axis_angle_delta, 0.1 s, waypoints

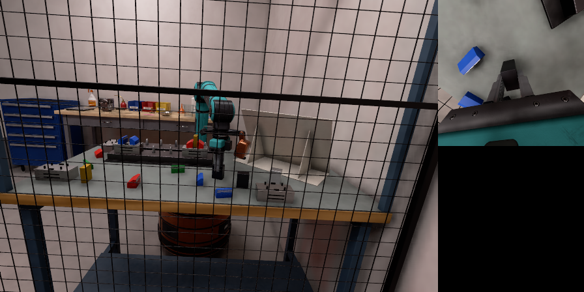R 773 4 49, 0 1 -100, -85 53 0, 28. Base. Camera 1563 -170 346, -95 20 -25, 19 98 6

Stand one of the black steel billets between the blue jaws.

position: -0.1 -0.1 1.3; rotation: 0.03 -0.03 1.00 0.4; gripper: 0.0
base: 0.0 0.0 0.0
